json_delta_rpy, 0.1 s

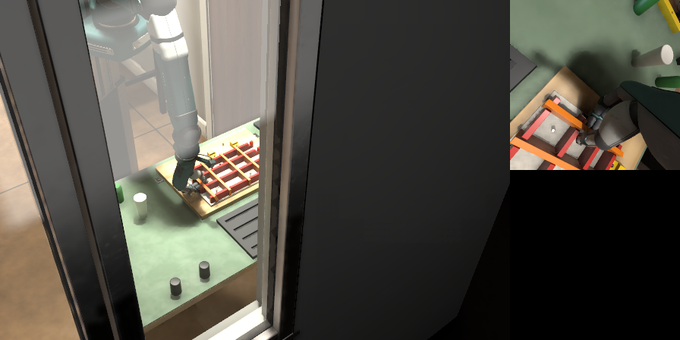R 429 -213 24, 21 58 -78, -51 -61 -60, 11, tips 18 22 126, 21 45 119, 5 50 120. Base. Camera 1104 -1373 1257, -29 69 -66, 92 40 1

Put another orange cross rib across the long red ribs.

{"arm": {"grip": 0.16, "thumb": {"thumb_x": -2.3, "thumb_y": -0.4, "thumb_z": 0.1}, "middle": {"middle_x": 0.0, "middle_y": -0.1, "middle_z": 1.0}}}
